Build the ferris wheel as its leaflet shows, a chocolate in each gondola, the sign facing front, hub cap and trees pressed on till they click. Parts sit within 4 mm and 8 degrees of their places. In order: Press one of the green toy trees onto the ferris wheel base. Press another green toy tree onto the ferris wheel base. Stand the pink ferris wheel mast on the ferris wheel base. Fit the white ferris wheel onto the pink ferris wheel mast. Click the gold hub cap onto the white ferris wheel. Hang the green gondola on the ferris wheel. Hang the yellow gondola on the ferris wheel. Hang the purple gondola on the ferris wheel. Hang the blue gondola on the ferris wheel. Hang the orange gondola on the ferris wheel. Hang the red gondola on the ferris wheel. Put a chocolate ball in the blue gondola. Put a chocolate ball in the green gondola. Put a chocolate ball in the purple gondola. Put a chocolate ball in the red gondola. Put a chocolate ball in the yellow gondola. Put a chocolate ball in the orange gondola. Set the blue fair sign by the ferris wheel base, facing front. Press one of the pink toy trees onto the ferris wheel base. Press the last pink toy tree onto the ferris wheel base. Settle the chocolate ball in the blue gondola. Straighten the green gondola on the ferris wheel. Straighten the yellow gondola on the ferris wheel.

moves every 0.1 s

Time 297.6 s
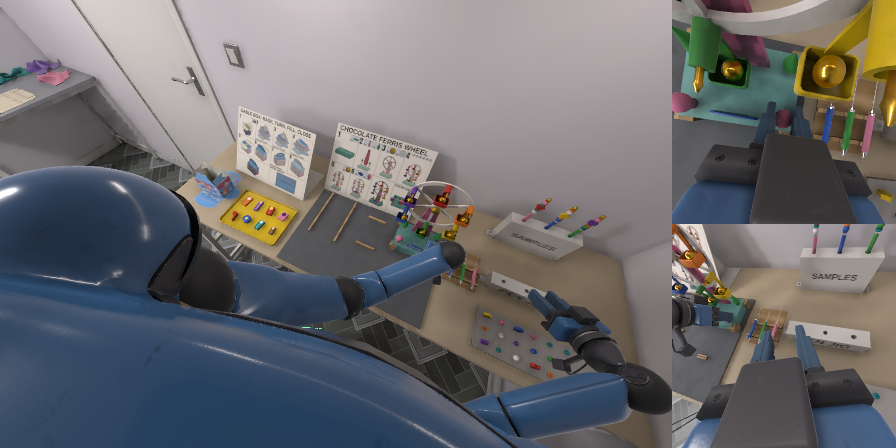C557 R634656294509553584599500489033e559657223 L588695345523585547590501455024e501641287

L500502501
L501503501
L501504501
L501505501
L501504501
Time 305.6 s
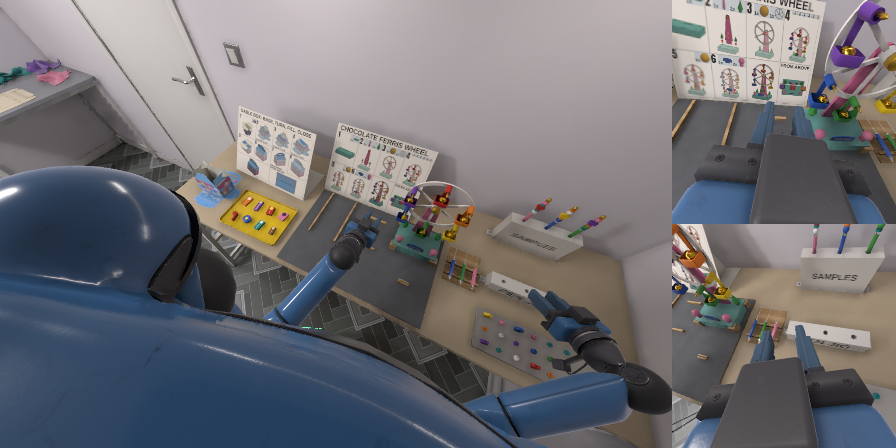C557 R634656294509553584599500489033e559657223 L533666363550530581585502447028e446656259

L547505489503494496500
L545505491504494496500
L542506493504495497500
L533505503502497498500
L522505512
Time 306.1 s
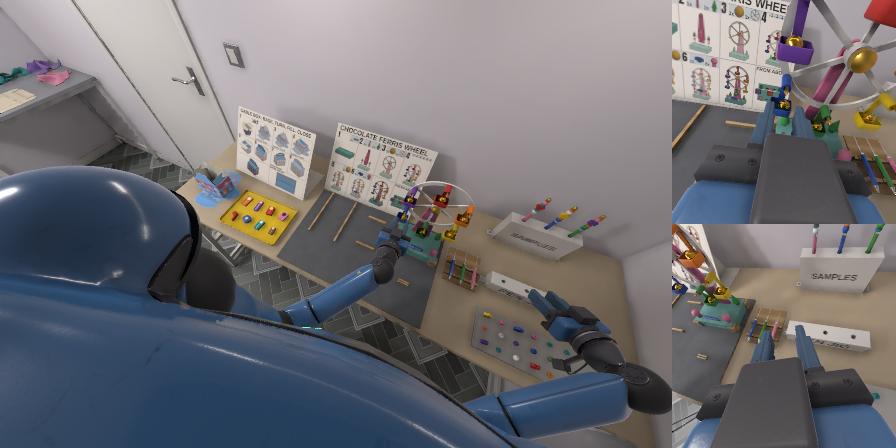C557 R634656294509553584599500489033e559657223 L555669361544523587589500455028e459657270

L510503511
L502501504500500500500
L499500500
hold
hold
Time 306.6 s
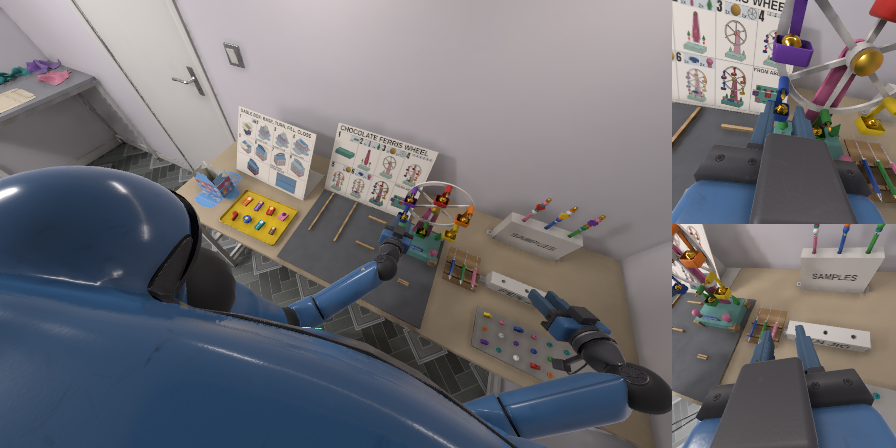C557 R634656294509553584599500489033e559657223 L557669363544523587589500455028e462656272

hold
L502500506
L505500512
L506500513
L506500512
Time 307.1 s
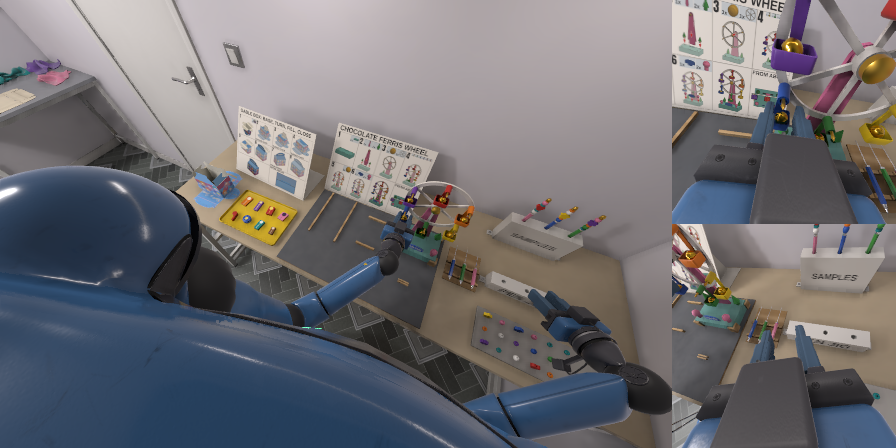C557 R634656294509553584599500489033e559657223 L559669368544523587589500455028e465656274

L504501509
L503500505
L501500502
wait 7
L500500499
L500501499
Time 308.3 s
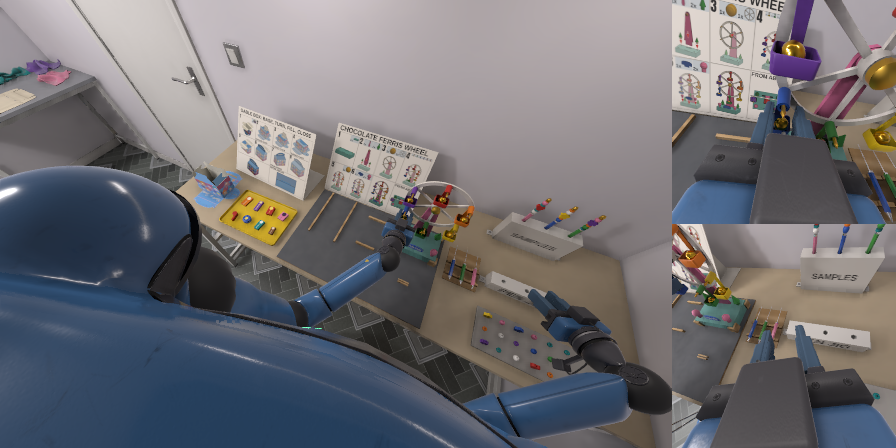C557 R634656294509553584599500489033e559657223 L560670370544523587589500455028e467656276

hold
hold
hold
L500500500500500500490
hold
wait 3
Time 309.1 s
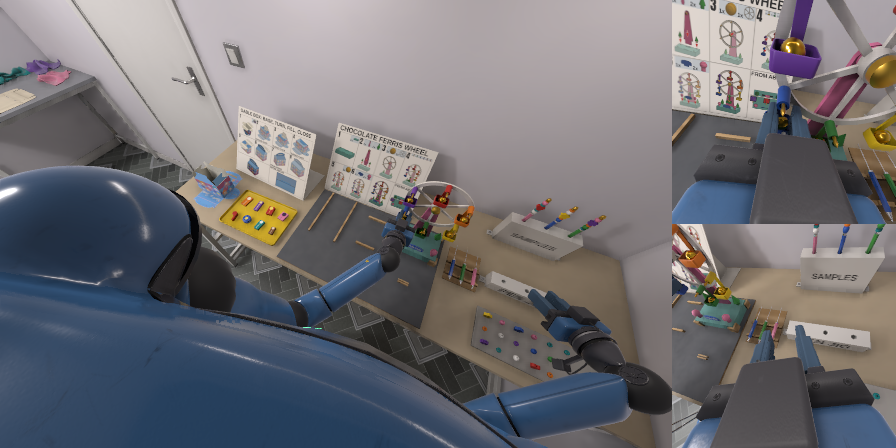C557 R634656294509553584599500489033e559657223 L560670370544523587589500455018e467656276

hold
hold
hold
L500499500
hold
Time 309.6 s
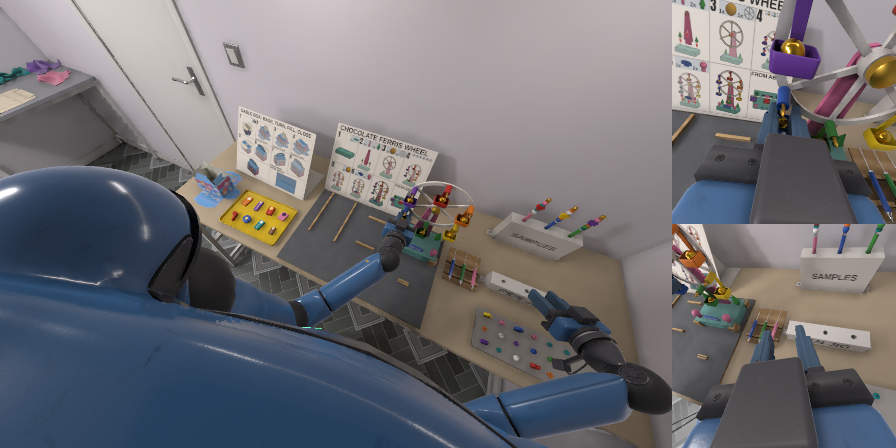C557 R634656294509553584599500489033e559657223 L560670370544523587589500455018e467656276

L500498501
hold
hold
L500500499
hold
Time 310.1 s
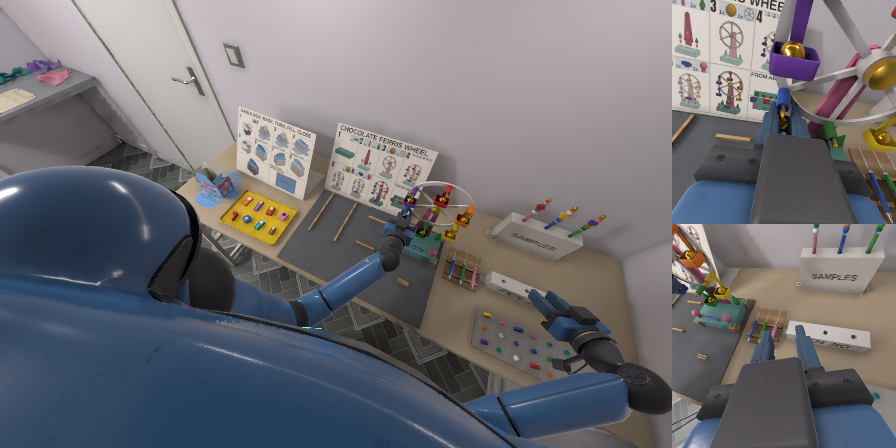C557 R634656294509553584599500489033e559657223 L560670370544523587589500455018e467656276

L500500500500500500506
hold
hold
hold
L499500500497500499500
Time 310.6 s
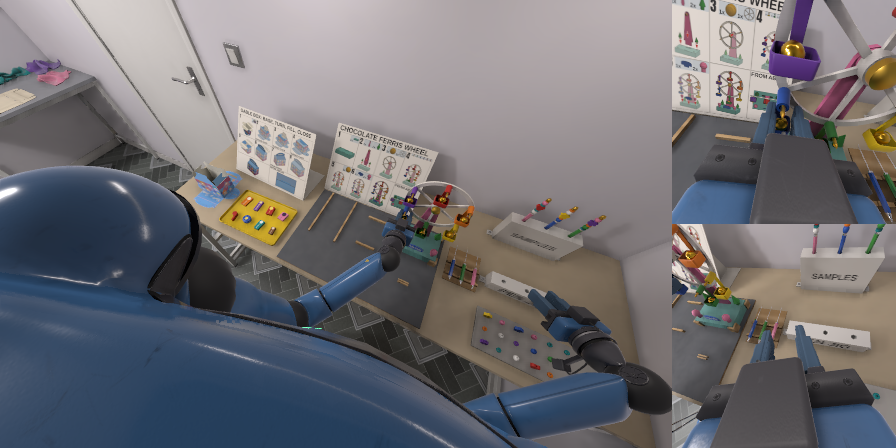C557 R634656294509553584599500489033e559657223 L560670370544523587589500455024e467656276

L499501501492500498500
L498501501488500497500
L498501501487500496500
L499501501490501497500
L499501501
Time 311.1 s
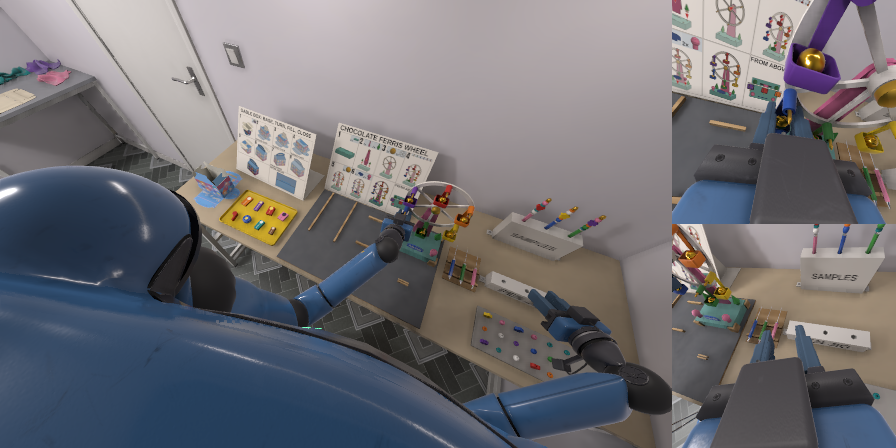C557 R634656294509553584599500489033e559657223 L559670371546537581589486456024e467655277

L499501500499500500500
L500502499
L501502500
hold
hold
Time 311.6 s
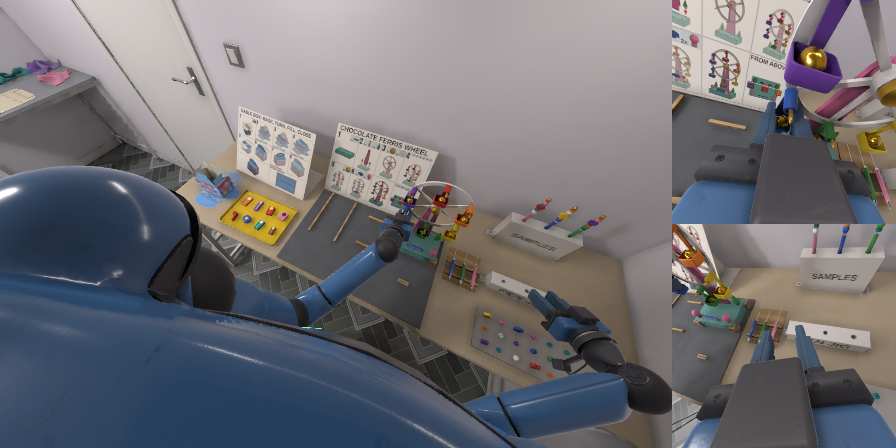C557 R634656294509553584599500489033e559657223 L560671371546537581589486456024e468655277

hold
hold
L499500499500500500493
hold
L500500500
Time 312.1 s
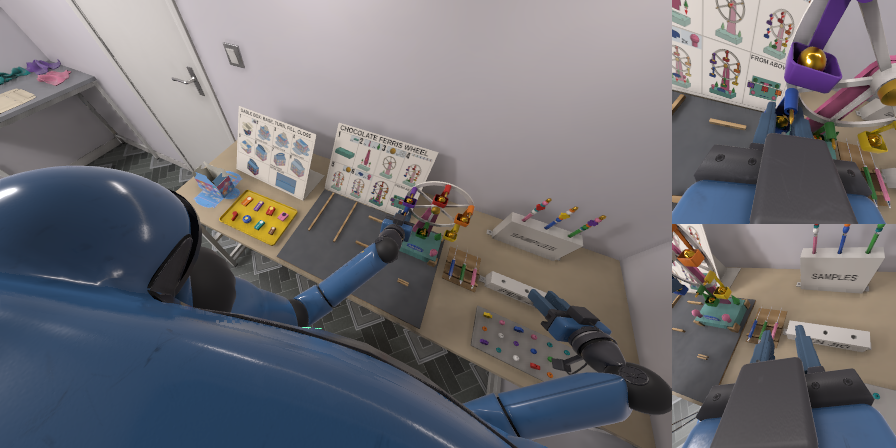C557 R634656294509553584599500489033e559657223 L559671371546537581589486456024e467655277

hold
hold
L500499500
hold
hold
